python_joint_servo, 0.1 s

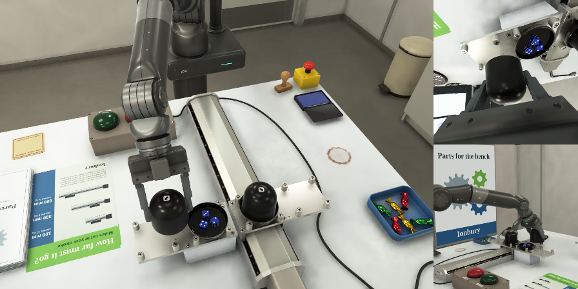R joints 23 55 8 48 6 44 -23, 899 -254 168, 57 0 -82, 0 100 0, 74. Camera 1300 -278 757, -67 21 -72, 30 95 0
arm.servo_j([0.398, 0.968, 0.146, 0.841, 0.111, 0.768, -0.408])
arm.gripper.move(0.074)

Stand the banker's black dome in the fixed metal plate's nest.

arm.servo_j([0.439, 1.024, 0.162, 0.775, 0.118, 0.786, -0.456])
arm.gripper.move(0.065)
